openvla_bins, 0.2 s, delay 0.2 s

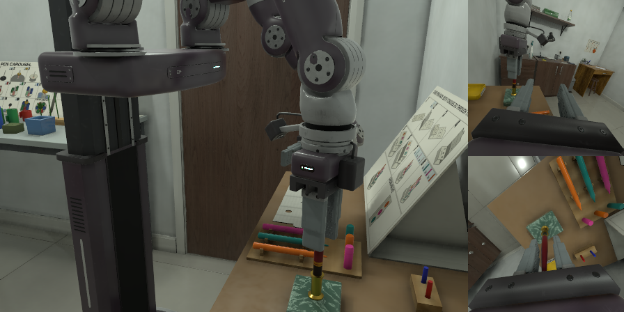R 118 106 513, 1 96 29, 63 -23 74, 30. L 121 8 682, -60 24 -77, -80 -18 57, 49. Camera 1170, 0 -96 -29

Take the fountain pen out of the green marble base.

127 128 127 128 128 128 71 128 128 128 128 128 128 133
